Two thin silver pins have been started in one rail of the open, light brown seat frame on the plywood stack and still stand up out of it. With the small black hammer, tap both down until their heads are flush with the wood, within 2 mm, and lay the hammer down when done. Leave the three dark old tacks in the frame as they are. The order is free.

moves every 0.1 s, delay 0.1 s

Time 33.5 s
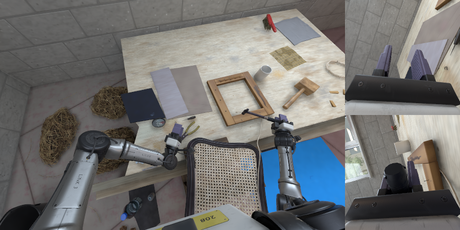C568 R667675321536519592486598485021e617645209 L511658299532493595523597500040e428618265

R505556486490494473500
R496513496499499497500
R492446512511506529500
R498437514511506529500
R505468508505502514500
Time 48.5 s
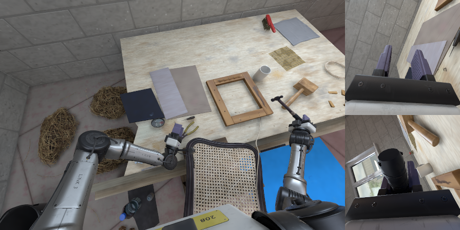C568 R692670315559518579469595501021e618645215 L511658299532492595523597500040e427618265

hold
hold
hold
hold
hold
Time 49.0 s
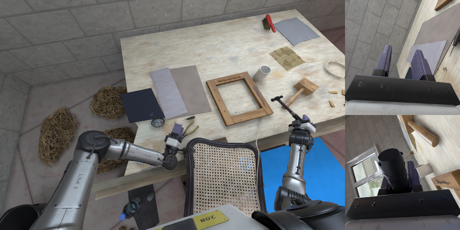C568 R692670315559518579469595501021e617645215 L511658299532492595523597500040e427618265

hold
R500532494490497487500
R499566488480494473500
R495566489481494475500
R495504500500500501500
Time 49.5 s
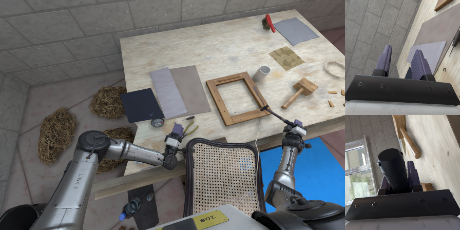C568 R692686312559517579494598483023e612648221 L511658299532492595523597500040e427618265

R503448508514505521500
R505450506512504518500
R501510497495499494500
R494564488480494474500
R488541495489496487500
